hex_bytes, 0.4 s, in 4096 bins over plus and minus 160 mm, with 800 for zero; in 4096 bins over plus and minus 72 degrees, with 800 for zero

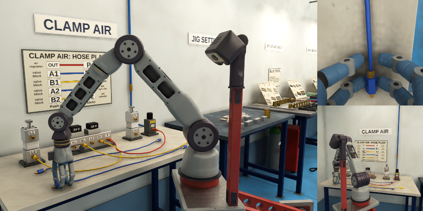R -383 459 976, -2 100 -1, 66 0 -76, 17, tips 18 -15 147, 18 18 146, -18 17 147, -18 -15 147. Base. Camera 474, 0 15 99, 100 1 0

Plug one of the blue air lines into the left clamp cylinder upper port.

800800800800800800F898008508008007C78008008287FC8007DE7F8800800800
